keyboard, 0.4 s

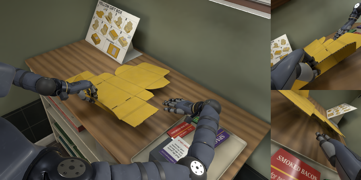R 224 769 675, -8 99 12, -59 -14 80, 28, tips 56 104 74, 27 143 97, 4 151 105, -18 145 97, -40 123 85. L -168 673 699, 44 90 7, -66 37 -65, 0, tips 16 -39 124, 22 -51 125, 4 -50 124, -12 -49 121, -27 -48 109. Base. Camera 1653, 2 66 75, 100 -3 0

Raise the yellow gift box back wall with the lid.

R> a19 f15 w26 i2 j2
